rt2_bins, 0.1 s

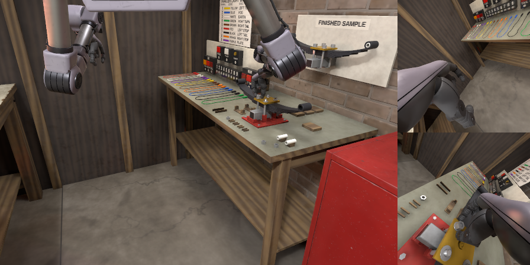R 466 -439 986, 7 -12 -99, 90 44 1, 12, tips 14 27 124, 22 65 125, 5 44 69, -12 42 61, -27 39 56. L 441 299 1143, 0 0 -100, -100 1 0, 38, tips 15 -10 115, 24 -82 117, 5 -43 74, -11 -40 66, -27 -38 59. Base. Camera -770 -140 1353, 91 -1 -41, -1 -100 -1

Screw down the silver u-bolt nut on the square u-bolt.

0 128 129 128 128 128 170 225 129 129 128 128 127 128 128 128 128 128 128 128 128 128 128 128 128 128 128 128 128 155 128 128 128 128 128 128 128 128 128 128 128 128 128 128 128 128 128 128
